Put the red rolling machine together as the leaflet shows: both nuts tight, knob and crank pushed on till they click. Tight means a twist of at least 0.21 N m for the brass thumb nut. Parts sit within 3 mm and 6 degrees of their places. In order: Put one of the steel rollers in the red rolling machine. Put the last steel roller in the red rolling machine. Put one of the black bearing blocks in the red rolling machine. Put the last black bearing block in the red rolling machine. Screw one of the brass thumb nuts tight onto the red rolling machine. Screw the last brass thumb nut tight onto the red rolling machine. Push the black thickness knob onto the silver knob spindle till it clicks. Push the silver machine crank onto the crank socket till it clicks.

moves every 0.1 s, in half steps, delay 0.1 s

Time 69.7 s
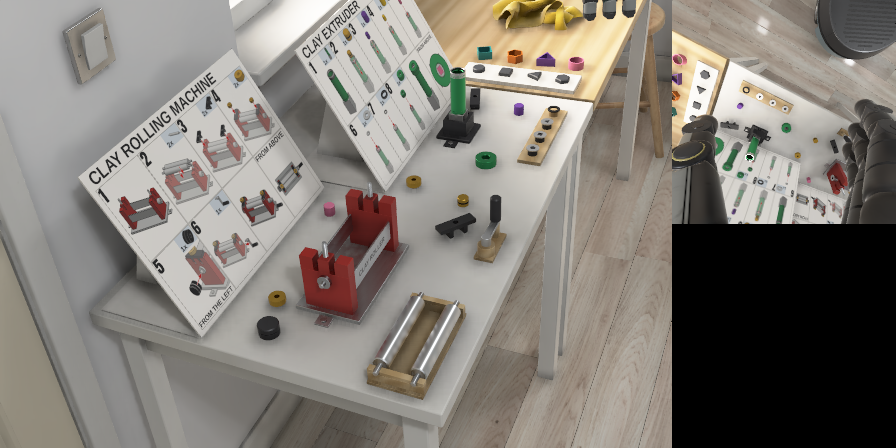C536 R597648606500600500497500400152t500408676i530590678m500590678r470590678e662515534

hold
B505500500
B516500500
B526500500
B526500500
B516500500
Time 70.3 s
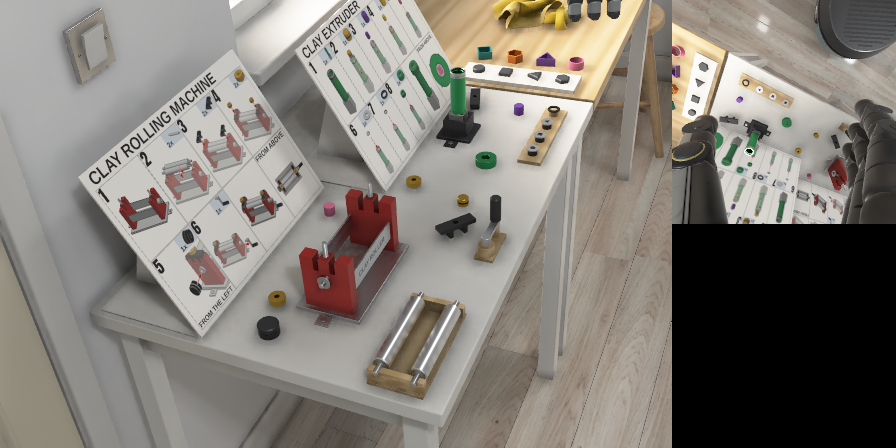C536 R589648606500600500498500400152t500408676i530590678m500590678r470590678e657515534

hold
hold
hold
hold
hold
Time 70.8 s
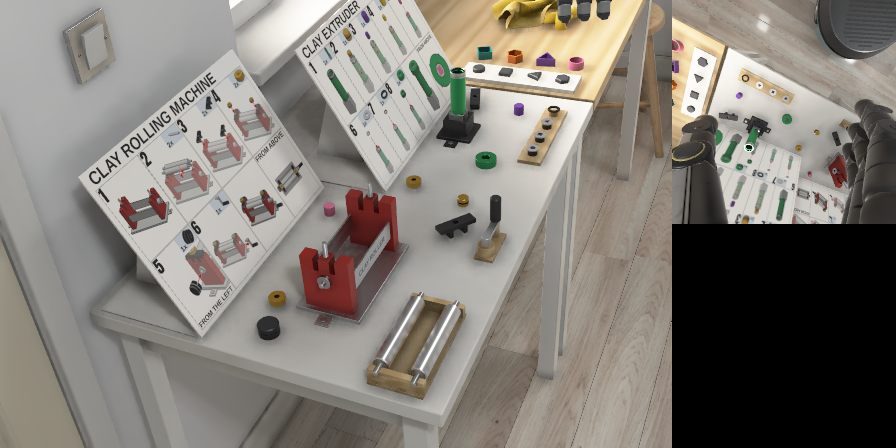C536 R587648606500600500497500400152t500408676i530590678m500590678r470590678e652515534

hold
R486508479500502500500t500502500i500498500m500498500r500498500
R468518455500506500500t500506500i500494500m500494500r500494500
R449528428500518500500t500509500i500491500m500491500r500491500
R436534413500530500500t500510500i500490500m500490500r500490500
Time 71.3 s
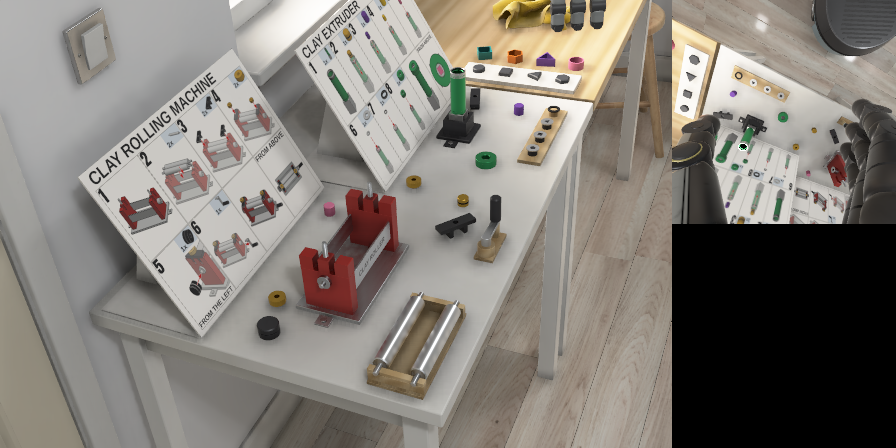C536 R581651598500600500491500400147t500414676i530584679m500584679r470584679e649515532

R432540402500542500500t500510499i500490499m500490499r500490499
R431542400500548500500t500508499i500490499m500490499r500490499
R429542398500552500500t500507500i500490500m500490500r500490500
R429542400500552502500t500506500i500490500m500490500r500490500
R432540402500552502500t500507500i500489500m500489500r500489500
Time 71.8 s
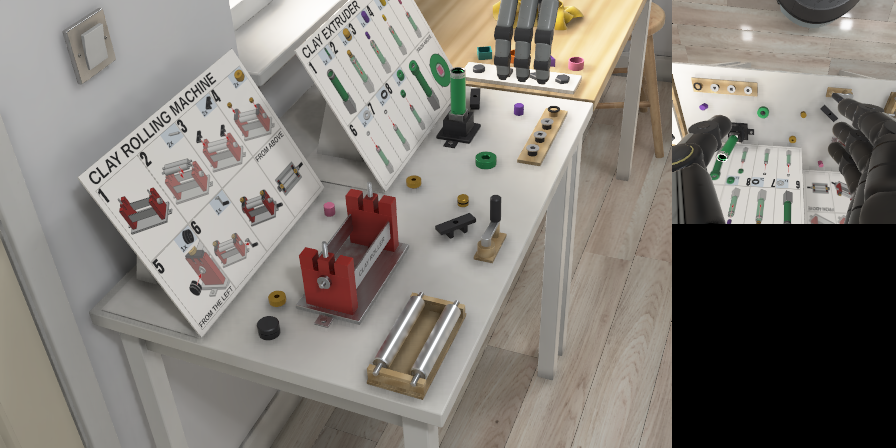C536 R565661574500600500454500411121t500425676i530569678m500569678r470569678e638515527

R434538403500550500500t500508500i500489500m500489500r500489500
R436540405500550500500t500508499i500489500m500489500r500489500
R435540407500548502500t500509499i500489500m500489500r500489500
R437538409500548502500t500509500i500488500m500488500r500488500
R437538409500548502500t500510500i500488500m500488500r500488500
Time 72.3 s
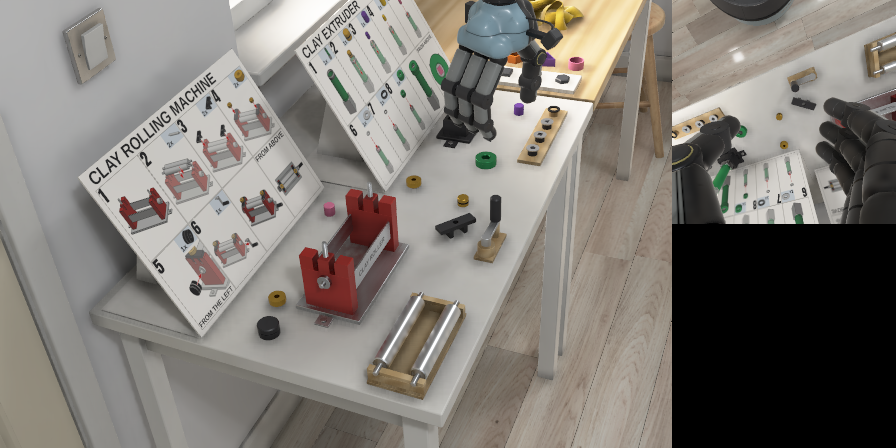C536 R547672550500600500419500441093t500436676i530552678m500552678r470552678e622517521

R435540409500548500500t500510500i500488500m500488500r500488500
R437540409500546500500t500510500i500489500m500489500r500489500
R437540409500548502500t500510500i500489500m500489500r500489500
R437542407500548502500t500511500i500489500m500489500r500489500
R434544405500550502500t500511500i500490500m500490500r500490500
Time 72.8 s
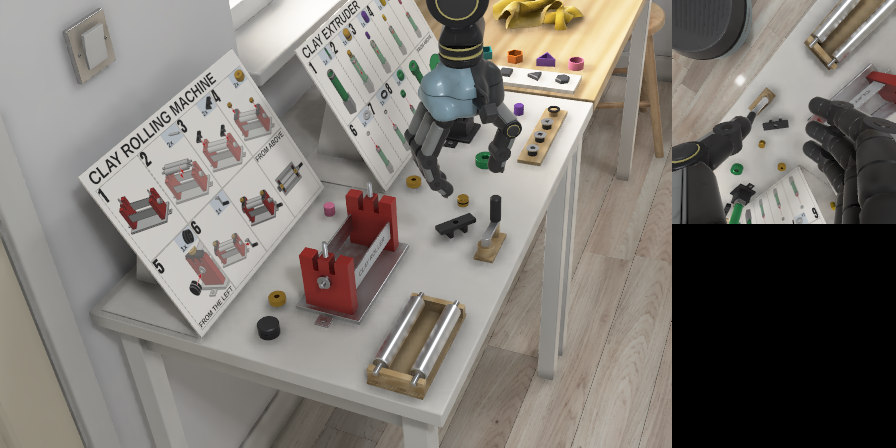C536 R531682526500600500402500482062t500450676i530535678m500535678r470535678e603523510

R432548402500552502500t500512500i500495500m500495500r500495500
R434550403500552502500t500512500i500496500m500496500r500496500
R434550403500550502500t500512500
R434552405500548502500t500501500i500499500m500499500r500499500
R437556409502538502500t500506498i500496499m500496499r500496499
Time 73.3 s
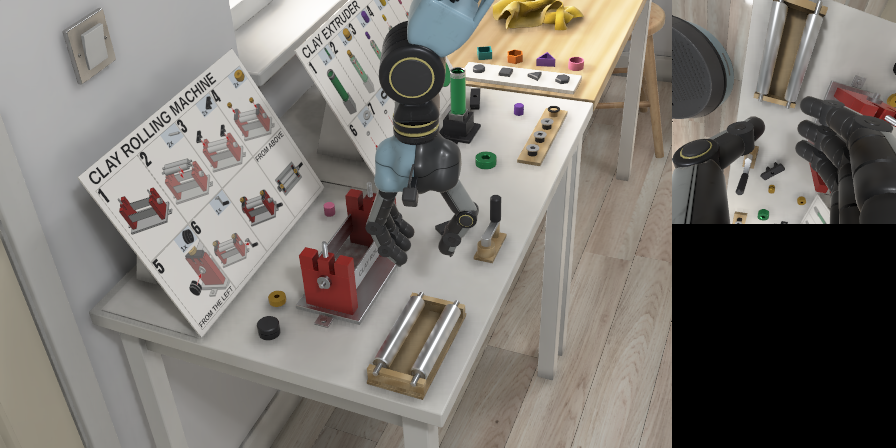C536 R513695501500600500404500528037t500466676i530527678m500527678r470526678e584533494

R446558424502526502500t500502500i500499500m500499500r500499500
R467552450500512502500t500505500
R486540479
R497520495t500504499i500498500m500498500r500498500
Rt500501500i500501500m500501500r500501500
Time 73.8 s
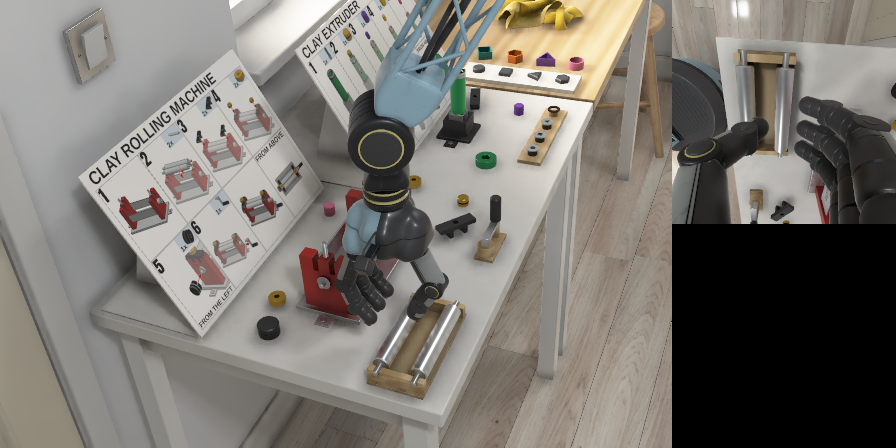C536 R503708487500600500410500544031t500471676i530525678m500525678r470525678e570545482

R500498500500500500500t500501500
hold
hold
R505518507
R508536512500502502500
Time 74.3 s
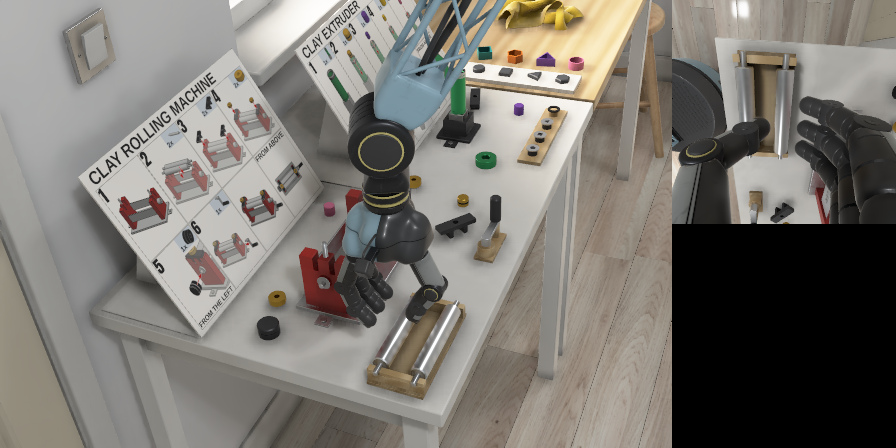C536 R503709487500600500410500544032t500471675i530526678m500526678r470526678e570546482

R506550511
R503552505t500501500i500498500m500498500r500498500
R502544500t500504500i500495500m500495500r500495500
R500532500t500508500
R500514500t500504500i500495500m500495500r500495500
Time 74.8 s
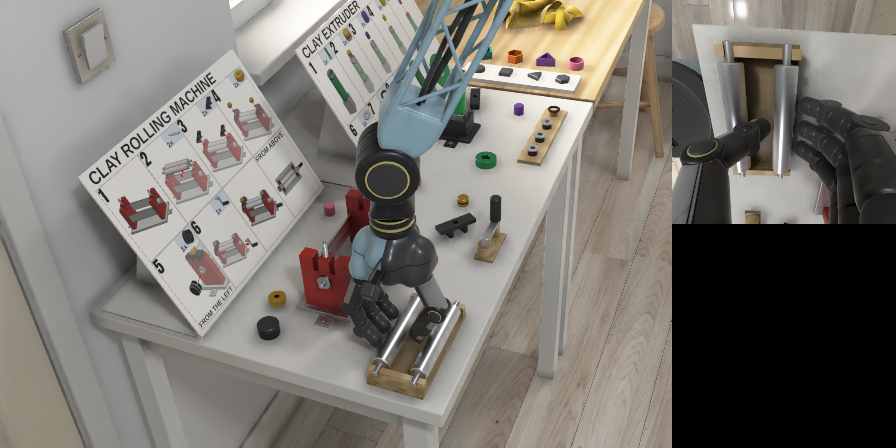C536 R504720489500600500410500544027t500473675i530523678m500523678r470523678e565552483

Rt500501500i500495500m500495500r500495500
Rt500498500i500495500m500495500r500495500
Rt500508498i500497499m500497499r500497499
Rt500517494i500495497m500495497r500495497
Rt500523491i500492496m500492496r500492496
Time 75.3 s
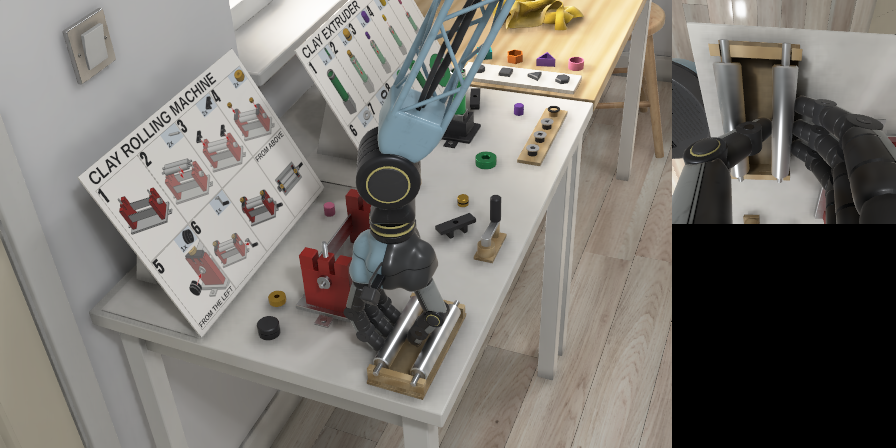C536 R504721489500600500410500544020t500476676i530519678m500519678r470519678e564553483

R500492500
R500482500i500489497m500489497r500489497
R500466500
R500458500t500519492
R500468502
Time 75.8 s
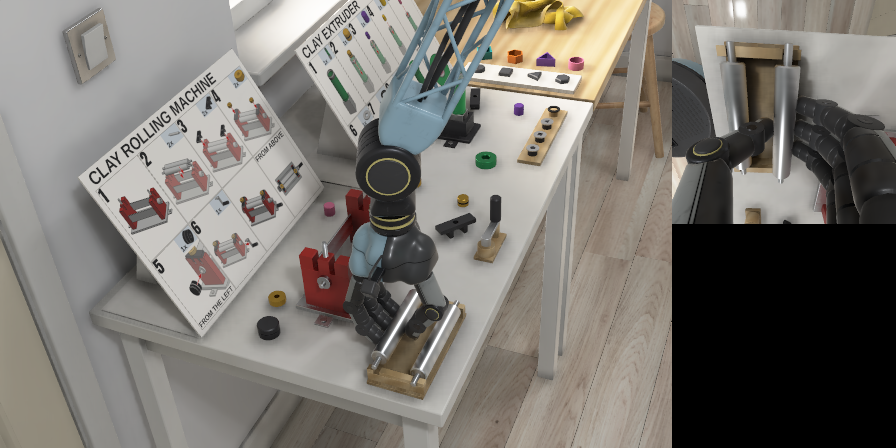C536 R504716489499600500410499544018t500478675i530520678m500520678r470520678e567549483

hold
R500498500
hold
hold
hold
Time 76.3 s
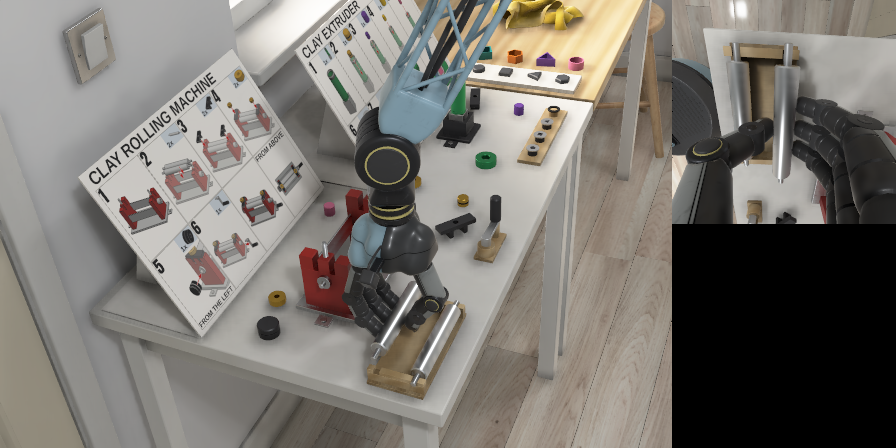C536 R504714489499600500410499544018t500478675i530520678m500520678r470520678e568549483

R499474504
R498446510
R490418527e538458524
R484408548e542458535
R474412574e534468542
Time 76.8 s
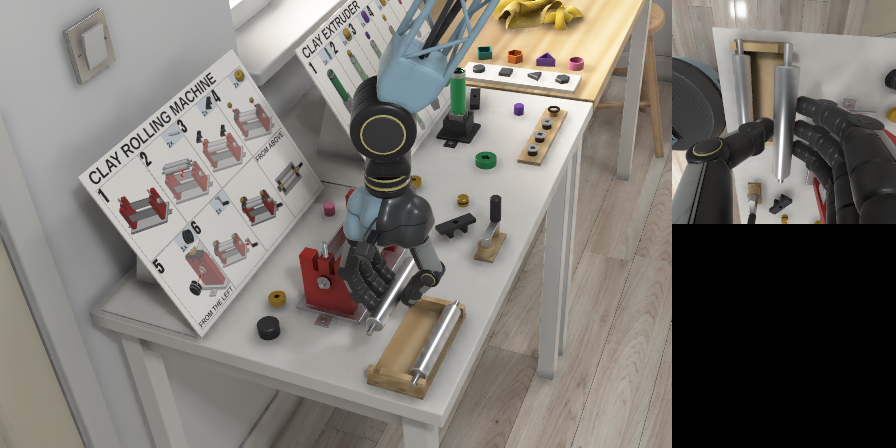C536 R502700494499600500410499544018t500478675i530520678m500520678r470520678e575541487

R469424592498498498500e521484547
R462442605
R461460608
R465486599
R470508584
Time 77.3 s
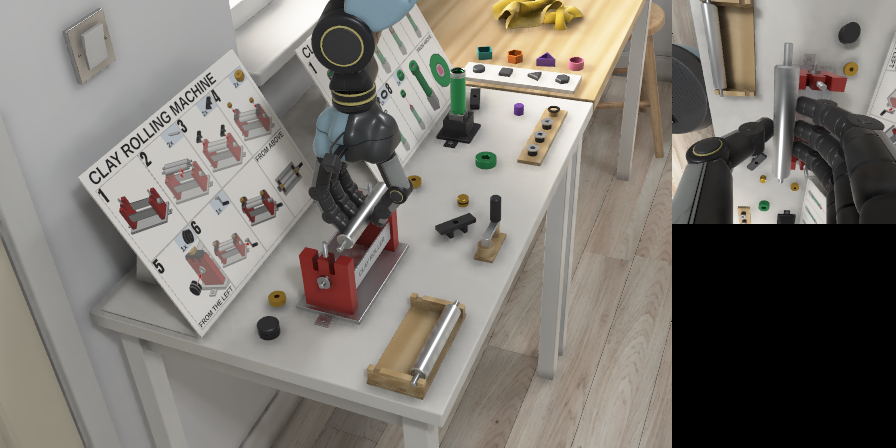C536 R493687520500600499410501543018t500478675i530520678m500520678r470520678e577541500

R481528551
R493536523
R499526504
hold
hold
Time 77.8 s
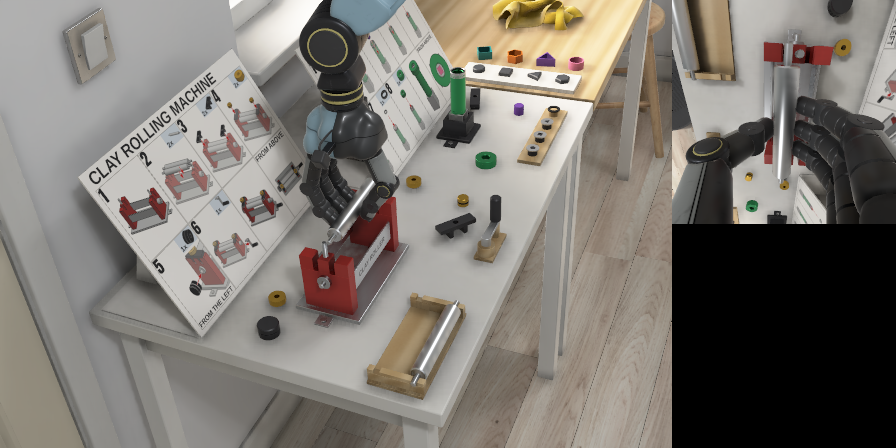C536 R491693527500600499410501544018t500478675i530520678m500520678r470520678e573546504

hold
R503516496
R505532497
R504536499502502500500
R502530500
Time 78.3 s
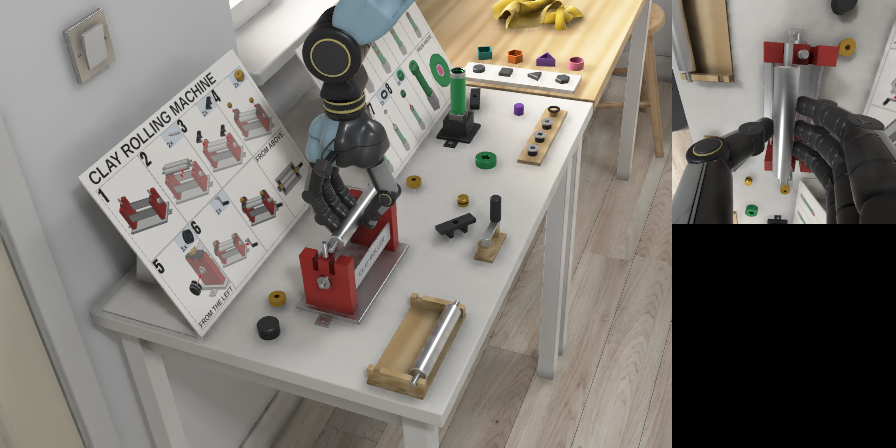C536 R491698527500600500410500544018t500478675i530520678m500520678r470520678e572548504

R502526498500500500500
R500530500
R500530502
R500526500
R502512500
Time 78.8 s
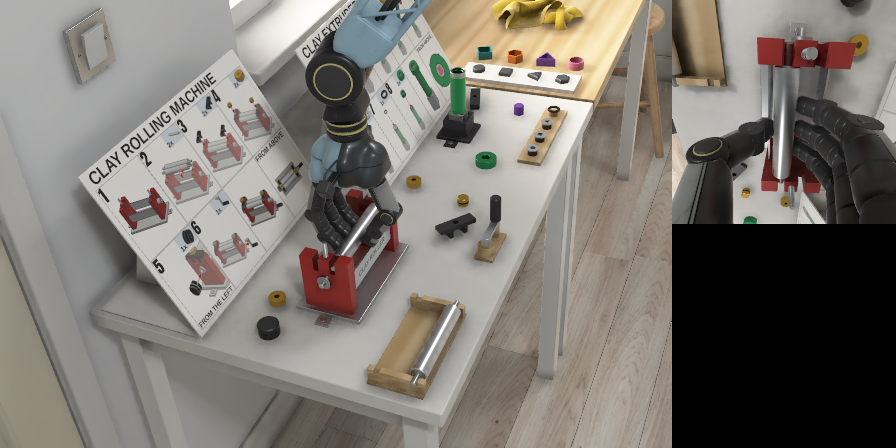C536 R491706527500600500410500544018t500478675i530520678m500520678r470520678e569552505

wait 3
R500502500t500509497i500494498m500494498r500494498
Rt500499500i500499500m500499500r500499500
Ri500501500m500501500r500501500
hold
Rt500500499i500501500m500501500r500501500
R500498500t500499500i500501500m500501500r500501500
R500478500t500495500i500506500m500506500r500506500
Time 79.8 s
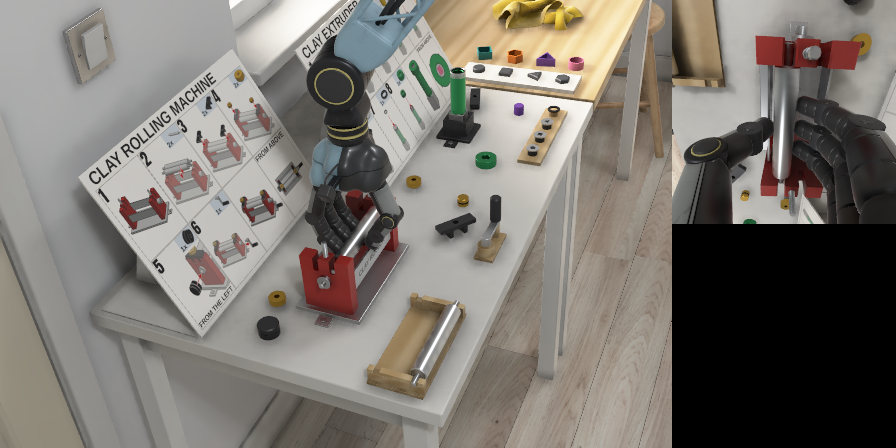C536 R492707527500600500410500544022t500476675i530521678m500521678r470521678e568553505

R500454498t500497501i500503500m500503500r500503500
R509436488t500495501i500505500m500505500r500505500
R516434471
R533452441t500498500
R548474414
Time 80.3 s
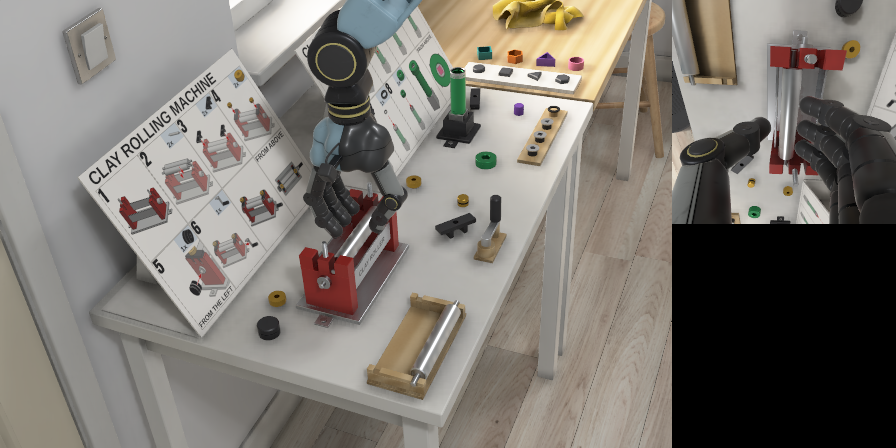C536 R493695524500600500410500544032t500472676i530527678m500527678r470527678e573545502

R558496398
R561510394
R560522396
R557530400
R553546409
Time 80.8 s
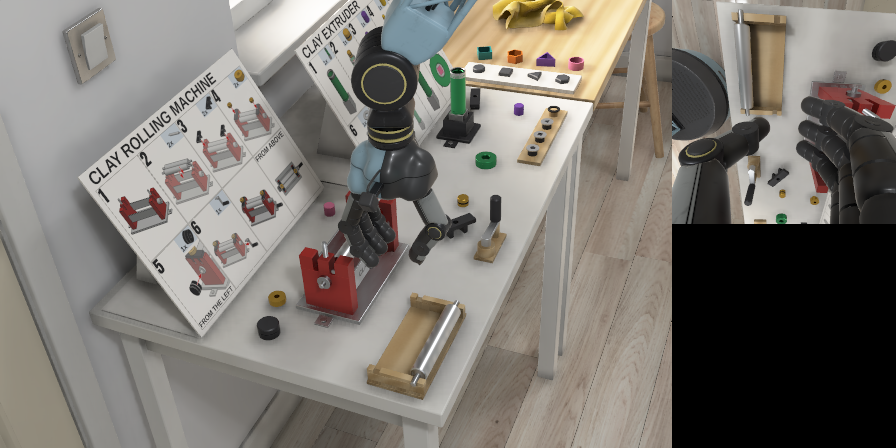C536 R509695496500600500410500544034t500471676i530528678m500528678r470528678e580535485

R544560423
R528560453
R512548480
R503526496
hold
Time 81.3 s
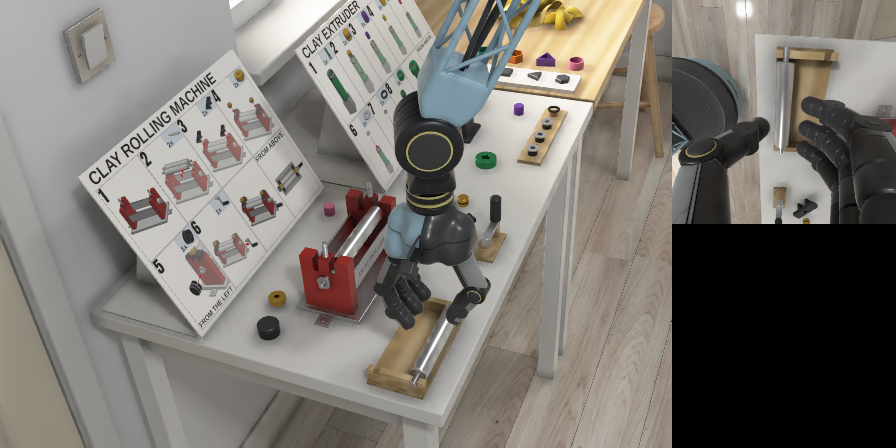C536 R517709482500600500410500544034t500471676i530528678m500528678r470528678e575540479

R500500500500500502500
hold
hold
R498516500
R498534500
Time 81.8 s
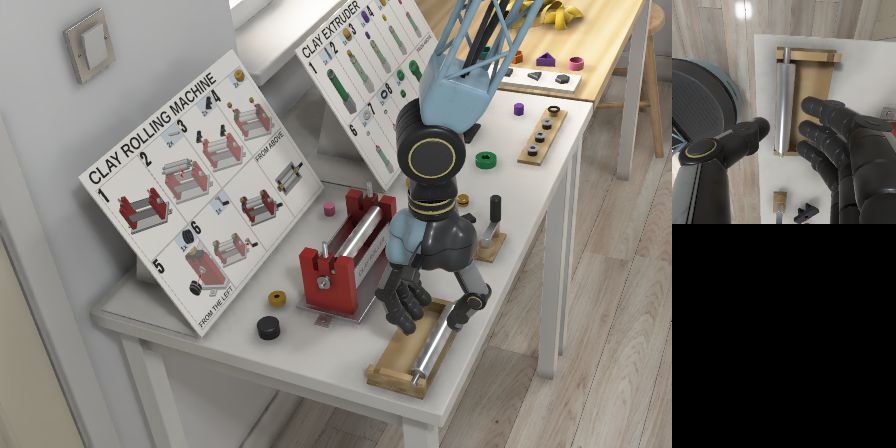C536 R517709482500600500410500544034t500471676i530528678m500528678r470528678e575541479

R498548500
R500550502t500501501i500497500m500497500r500497500
R502542500t500505501i500494500m500494500r500494500
R500528500t500508500
R500514500t500506500i500494500m500494500r500494500
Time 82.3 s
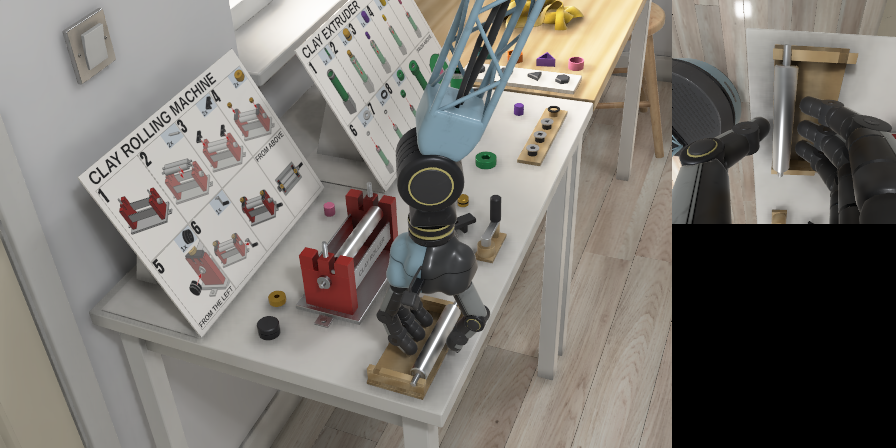C536 R516721482500600500410500544028t500473676i530524679m500524678r470524679e568548479

Ri500494500m500494500r500494500
Rt500503499i500498499m500499499r500499499
Rt500510496i500497498m500497498r500497498
Rt500517493i500493497m500493497r500493497
R500498500t500521491i500490497m500490497r500490497
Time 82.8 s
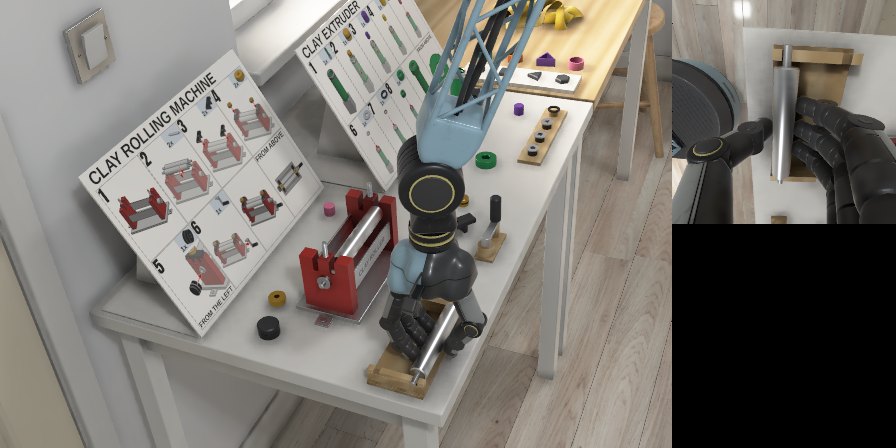C536 R516722482500600500410500544020t500477676i530520678m500520678r470520678e568549480

R500490500i500490497m500490497r500490497
R500480500t500520492
R500466500
R500460500
R500470500
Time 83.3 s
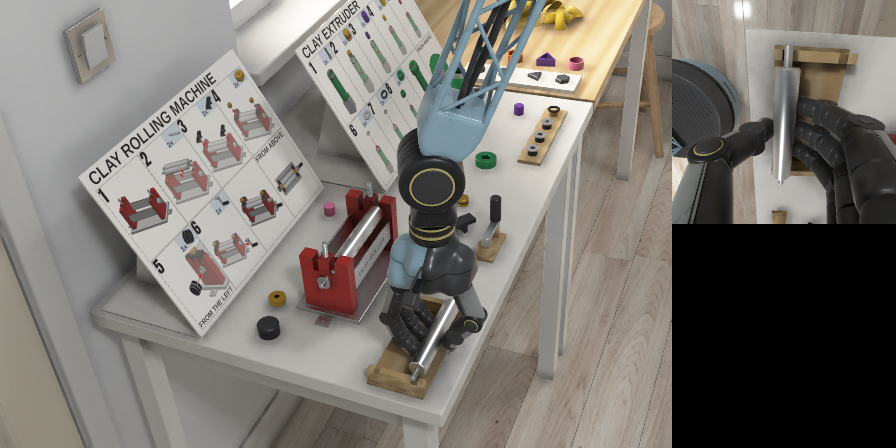C536 R517717482500600500410500544018t500479675i530519678m500520678r470520678e571545479

hold
hold
hold
R498470502498500498500
R494440507495500493500
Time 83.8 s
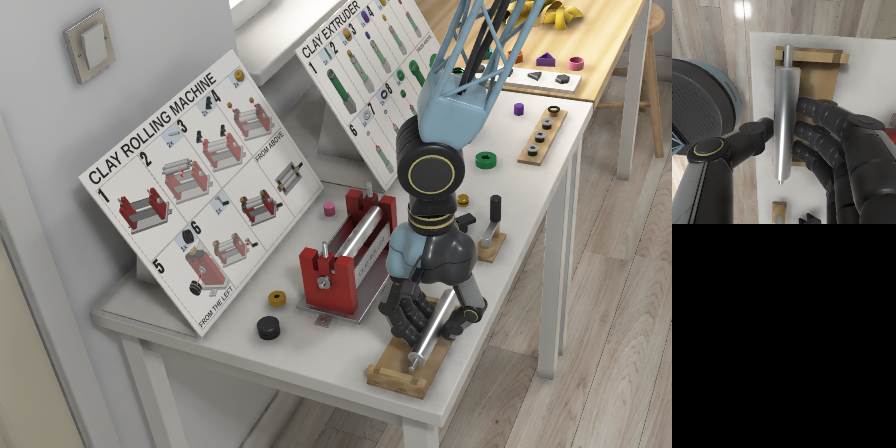C536 R516715482500600500410500544018t500479675i530519678m500520678r470520678e572544479

R483408521493500484500
R473396539489500473500e521482557
R455400562484500468500e500506571
R442418582485500466500e475536572
R437446589484500468500e454564566
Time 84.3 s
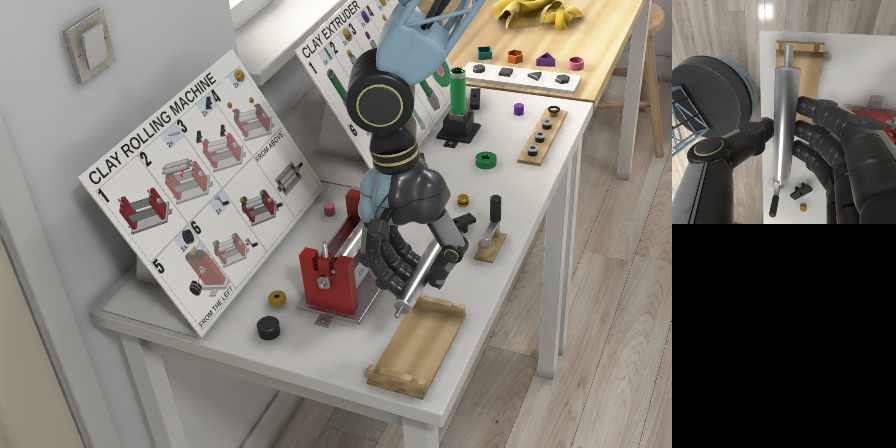C536 R510691492518598491412520543018t500479675i530520678m500520678r470520678e575541493

R434468591486500470500e442584564
R439484587487500473500
R445494580489500475500
R448500573490500478500
R453506568492500480500
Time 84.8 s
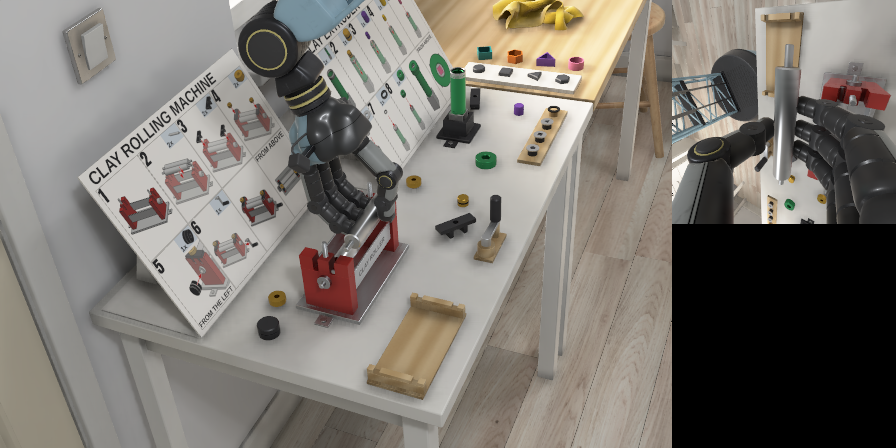C536 R495684514541589480420546539017t500479675i530520678m500520678r470520678e561565508

R459516559491500484500
R465522552493500486500
R468524548495500487500
R476532536496500489500
R485544521497500493500
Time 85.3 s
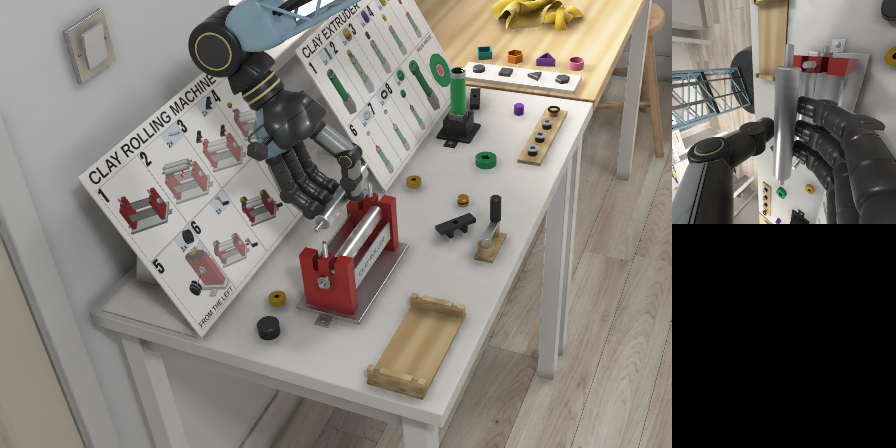C536 R486687527552582475427558536017t500479675i530520678m500520678r470520678e553588514

R494534509
R499516504
hold
R500498500
hold
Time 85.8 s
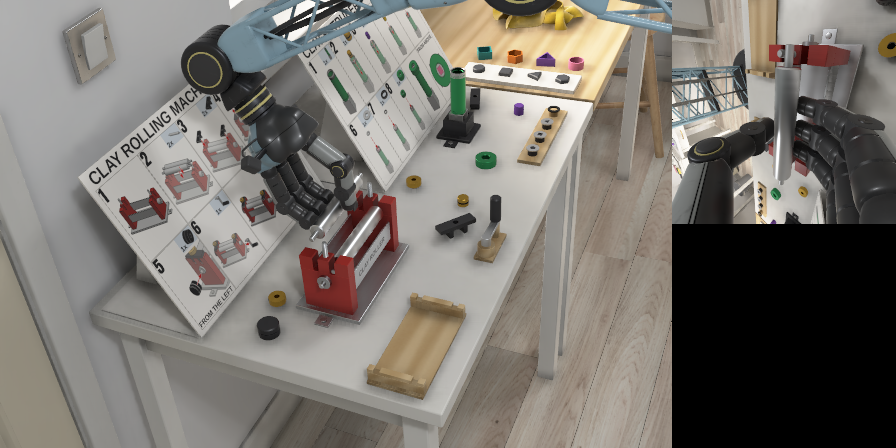C536 R484694530554580474428560535017t500479675i530520678m500520678r470520678e550599516

R502512498
R507530497498502500500
R507538497t500518492i500489496m500489496r500489496
R504534501
R500528500
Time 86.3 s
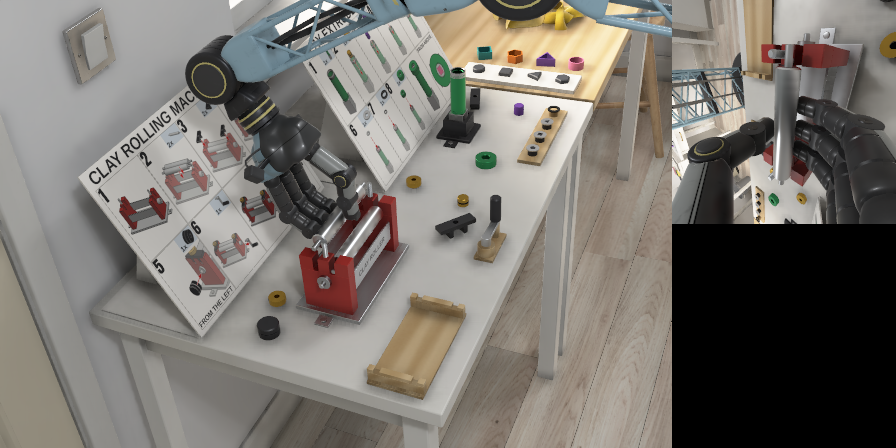C536 R485700530554579472429561535017t500479675i530520678m500520678r470520678e549602517

R500528500
R500520500
hold
hold
hold
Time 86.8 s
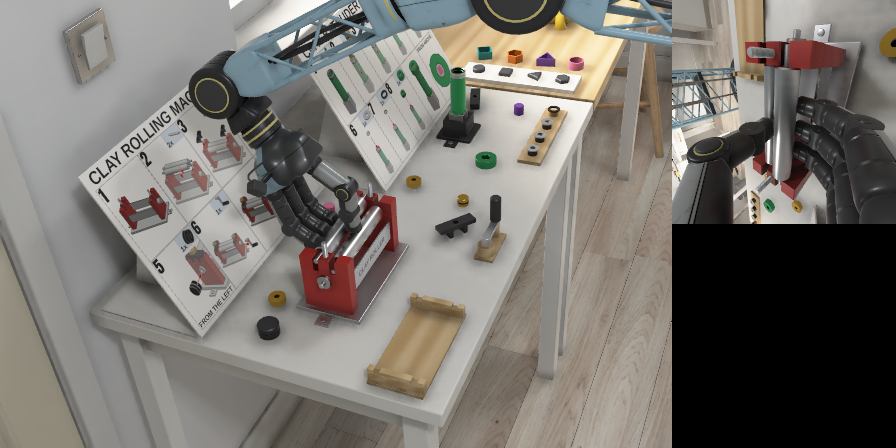C536 R485704530555579472429561535017t500479675i530519678m500519677r470519677e549605517

R502486500
R502466500
R500450500
R500452500
R500472500
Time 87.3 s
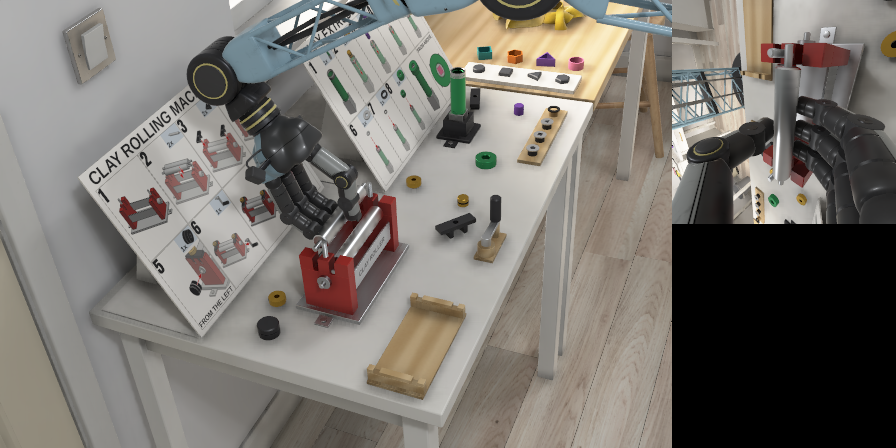C536 R485697530554579473429561535017t500479675i530519677m500519677r470519677e550601517

R500490500
hold
hold
R500512500500498498500
R500528500
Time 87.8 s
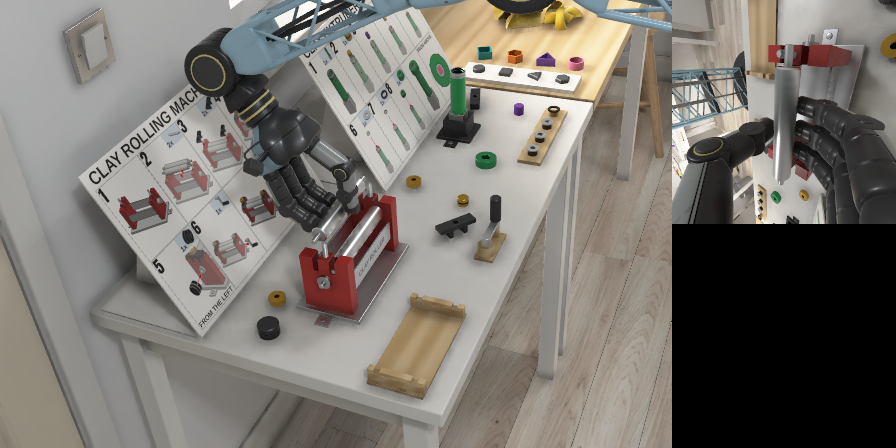C536 R485695530554579473429561535017t500479675i530519677m500519677r470519677e550599517

R500536498
R500528500
R500524500
R500526500
R500518500
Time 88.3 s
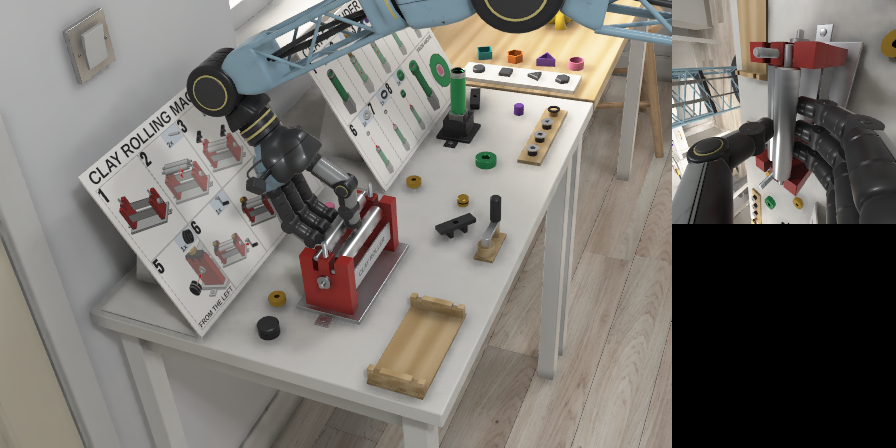C536 R485704530555579473429562534017t500479675i530519677m500519677r470519677e549606517

hold
hold
hold
R500484498
R500464500
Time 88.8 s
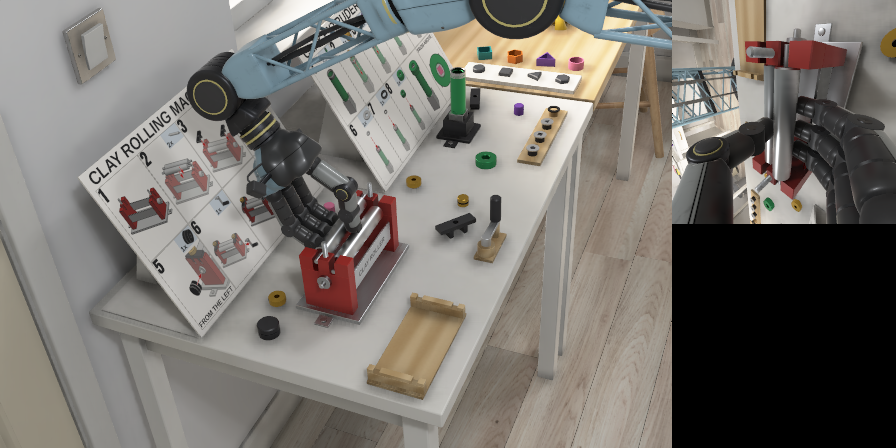C536 R484704530555579473429562534017t500479675i530519677m500519677r470519677e548607517

R500450500
R502454500
R500472500
hold
hold
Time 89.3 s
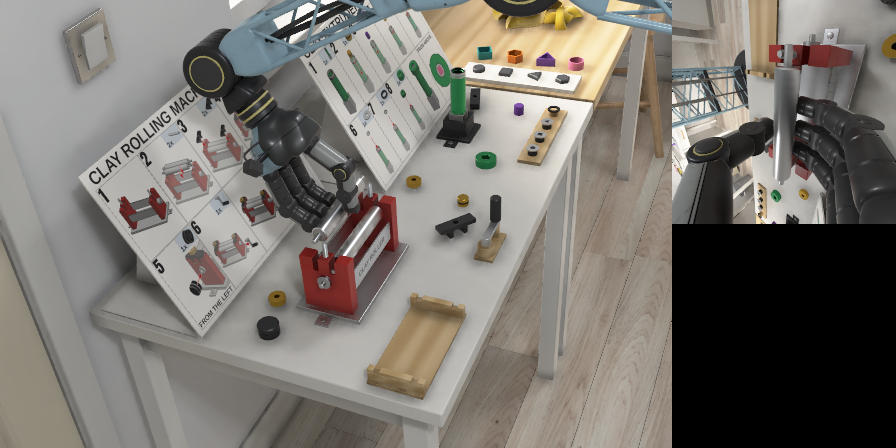C536 R485695530555579473429561535017t500479675i530519677m500519677r470519677e550599516

hold
R500514500
R500530500500502500500
R500536500
R500528500
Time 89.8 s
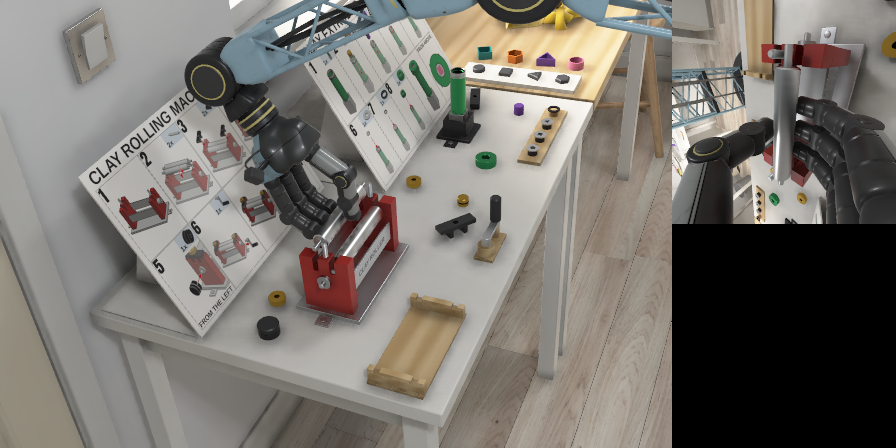C536 R484699530555579473429561535017t500479675i530519677m500519677r470519677e549602516

R502526500
R502526500
R500516500
hold
hold
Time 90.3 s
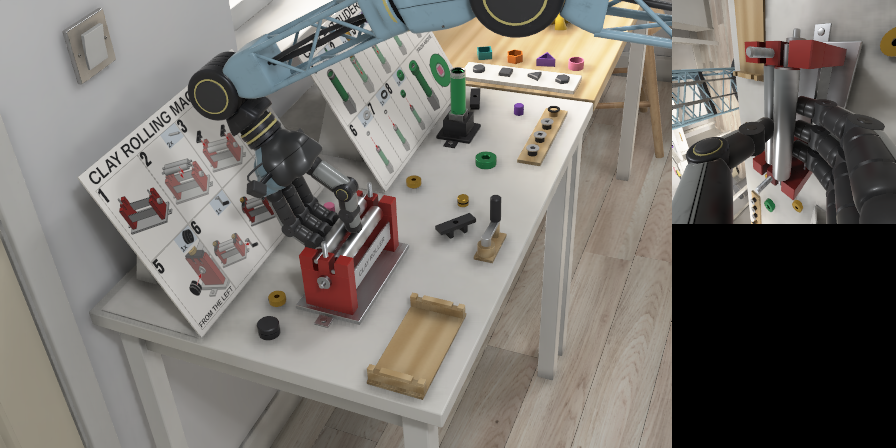C536 R485704530555579473429562535017t500479675i530519677m500519677r470519677e549606517

hold
R500486500
R500466500
R500452500
R502452500
R500472500
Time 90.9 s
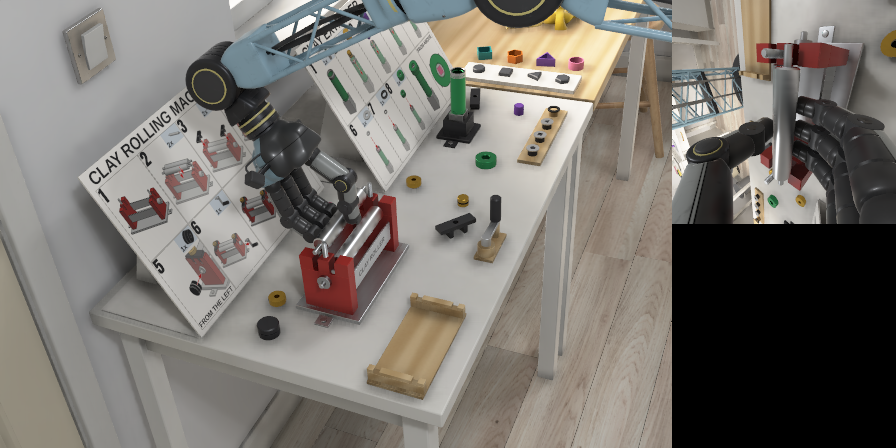C536 R485698530555579473429561535017t500479675i530519677m500519677r470519677e550600516

R500488500
hold
hold
R500514500
R498530500
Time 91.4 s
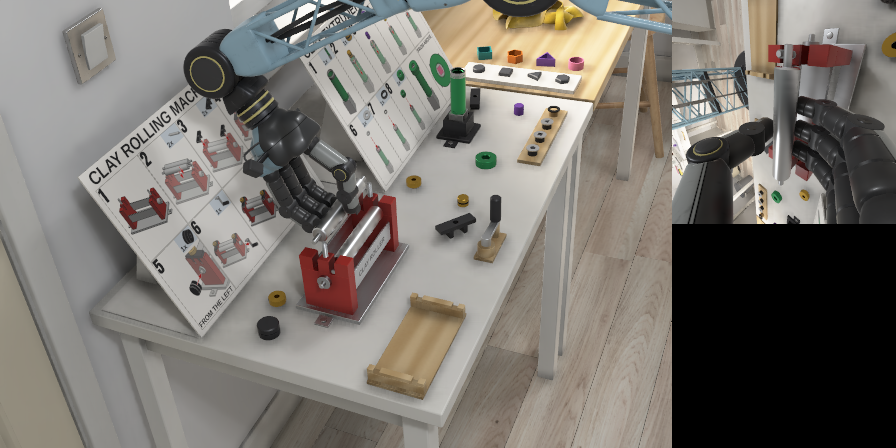C536 R485695530555579473429561535017t500479675i530519677m500519677r470519677e550600516

R500534500
R500526500
R502522500
R500522500
R500512500
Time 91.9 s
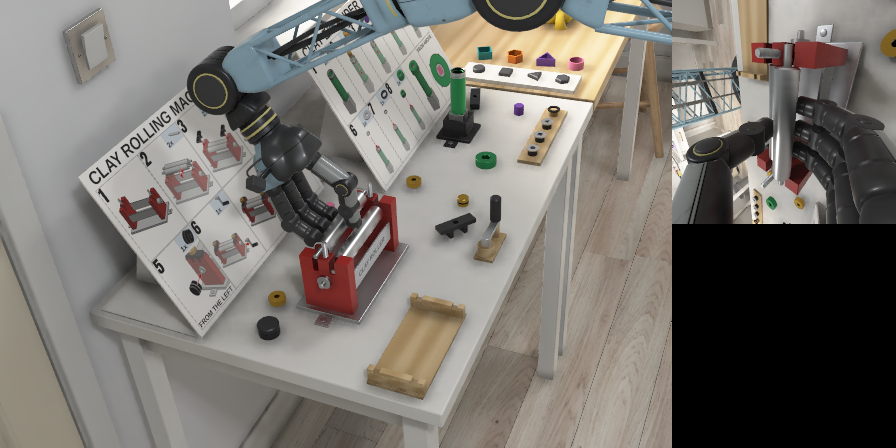C536 R485703530555579473429561535017t500479675i530519677m500519677r470519677e549605517

hold
hold
hold
Rt500509497i500495498m500495498r500495498
R500500500t500499500i500499500m500499500r500499500
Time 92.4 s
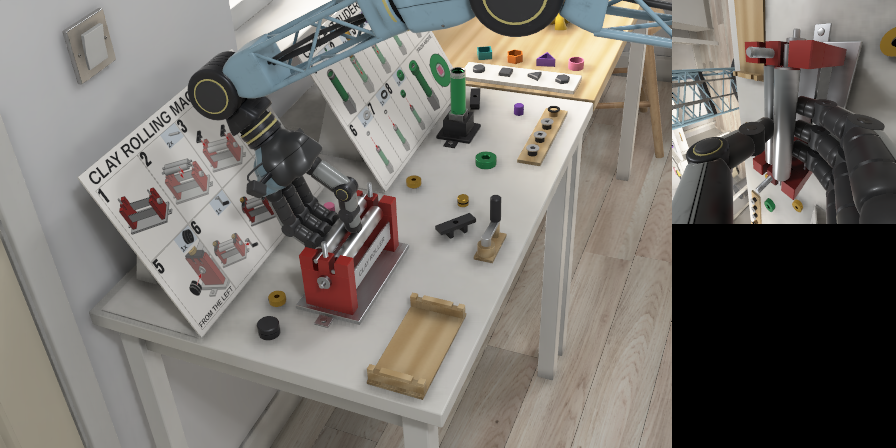C536 R485704530555579473429562535017t500479675i530519677m500519677r470519677e549606517

Ri500501500m500501500r500501500
R498500500
R498498502t500500499i500501500m500501500r500501500
R493492503t500499500i500502500m500502500r500502500
R484476507t500496500i500506500m500506500r500506500
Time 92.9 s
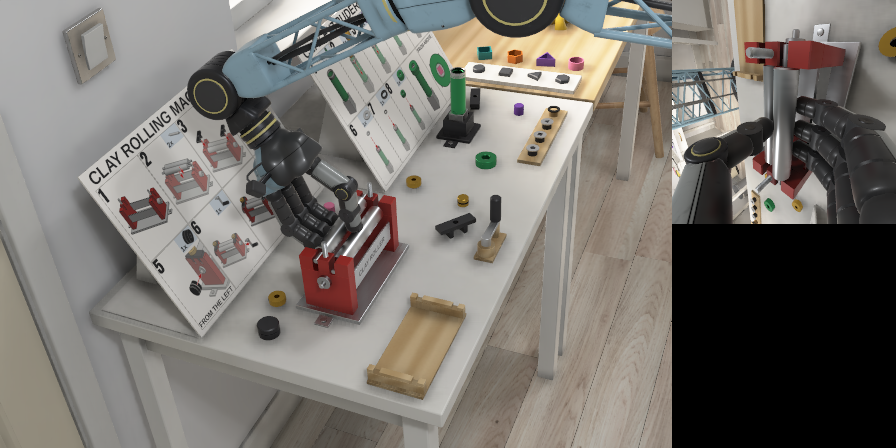C536 R484704530555579473429561535021t500476675i530520677m500520677r470520678e549606517

R473454513t500498500i500504500m500504500r500503500
R473428513503504505500t500495500i500506500m500505500r500506500
R479412512504510509500i500504500r500504500
R500418512506514511500
R518444512506514511500
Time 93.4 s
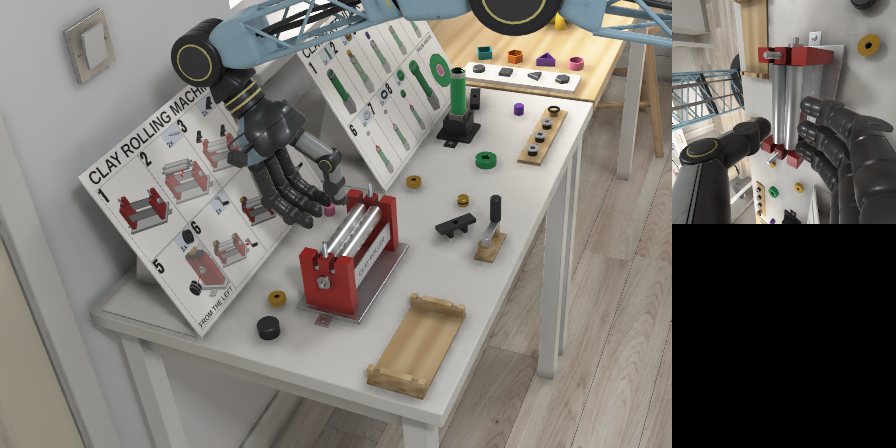C536 R478688533550582472428557540033t500471675i530528678m500527678r470528678e551598518

R530460512506512511500
R542468515508514512500
R555480520509516514500
R565488524509516514500
R570490527511516515500
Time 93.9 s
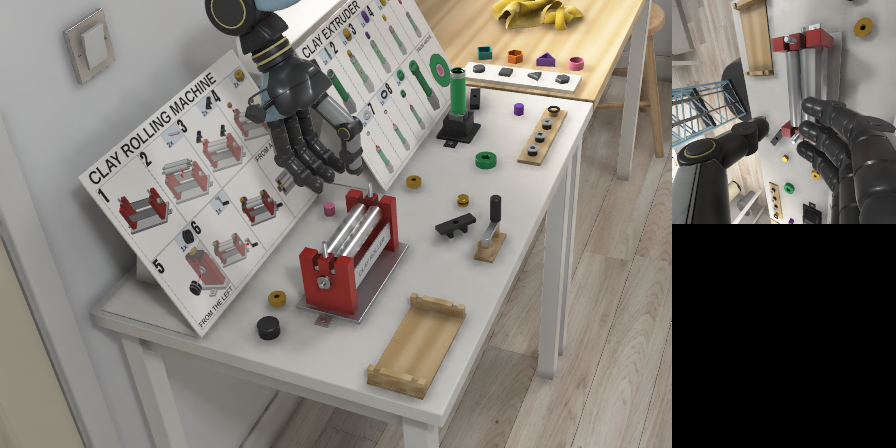C536 R489680537537589472429546553035t500470675i530528678m500528678r470528678e563568519

R576496528513520515500
R585500532515522515500
R595508534517524518500
R601522537519526518500
R603540536521528519500
